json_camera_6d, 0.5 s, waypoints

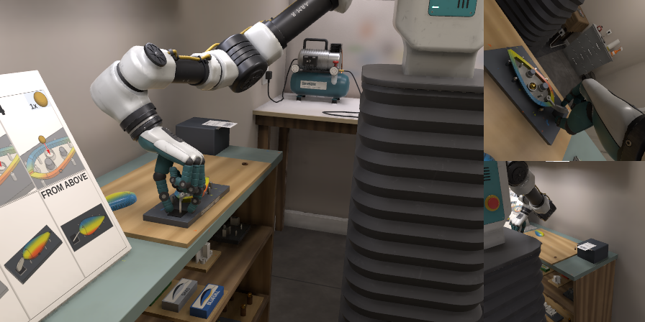R -103 76 842, -1 100 9, 100 1 -5, 13, tips 15 25 124, 15 63 126, 7 43 71, -10 42 61, -22 40 55. Base. Camera 352, 3 -96 -28
{"arm": {"position": [-0.103, 0.076, 0.842], "rotation": [0.048, -0.087, 0.995, 0.999, 0.015, -0.046], "gripper": 0.013, "thumb": [0.015, 0.025, 0.124], "index": [0.015, 0.063, 0.126], "middle": [0.007, 0.043, 0.071], "ring": [-0.010, 0.042, 0.061], "little": [-0.022, 0.040, 0.055]}, "base": [0.000, 0.000, 0.000]}

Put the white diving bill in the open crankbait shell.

{"arm": {"position": [-0.103, 0.075, 0.841], "rotation": [0.048, -0.086, 0.995, 0.999, 0.014, -0.046], "gripper": 0.007, "thumb": [0.015, 0.028, 0.124], "index": [0.015, 0.065, 0.126], "middle": [0.007, 0.044, 0.074], "ring": [-0.010, 0.040, 0.065], "little": [-0.021, 0.039, 0.058]}, "base": [0.000, 0.000, 0.000]}
